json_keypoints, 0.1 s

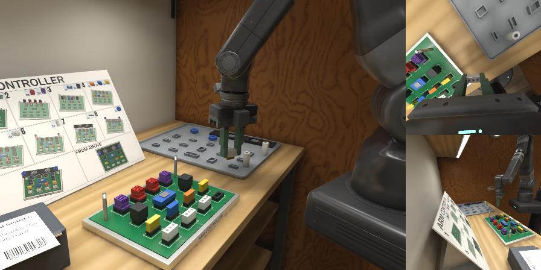R 380 140 103, 0 -1 -100, -21 -98 1, 29. Base. Camera -105 638 375, 73 -61 -32, -63 -78 4
{"arm": {"points": [379.7, 141.1, 223.3, 384.9, 164.2, 103.2, 374.8, 116.4, 103.5]}, "base": [0.0, 0.0, 0.000]}

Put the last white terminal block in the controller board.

{"arm": {"points": [364.8, 163.4, 221.6, 365.3, 173.8, 101.6, 364.4, 153.8, 101.6]}, "base": [0.0, 0.1, 0.000]}
